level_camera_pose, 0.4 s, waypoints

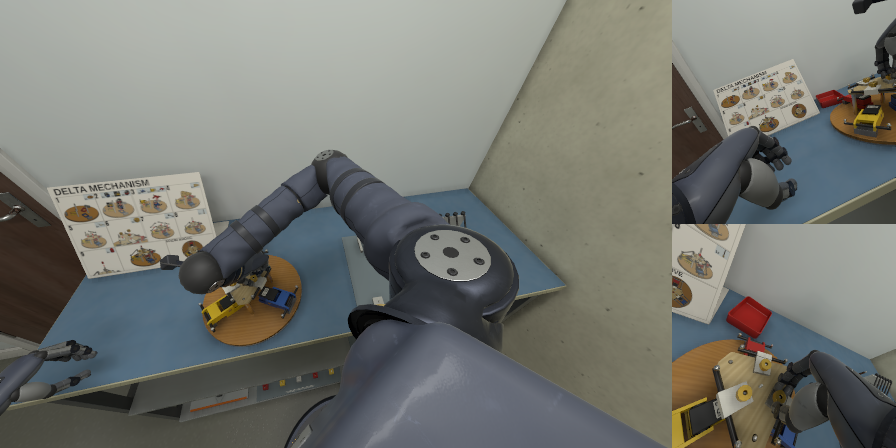R -225 535 320, 0 100 1, 20 -1 98, 13, tips 15 31 124, 24 59 126, 7 59 126, -10 43 56, -22 42 51. L -545 560 120, 27 88 38, 19 34 -92, 20, tips 15 -30 124, 21 -64 126, 4 -64 125, -12 -65 122, -27 -67 110. Base. Head -55 46. Camera 661, 0 72 70, 100 0 0
R444634330500600501520499598013t500500500i500500500m500500500r500500500l500500500 L364640280527588538519534408020t500500500i500500500m500500500r500500500l500500500 B500500500 E500500

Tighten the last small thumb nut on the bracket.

R444633330500600501474499597019t500497500i500502500m500502500r500499500l501499501 L364640280527588539519534408019m500501500r500498500l500499500
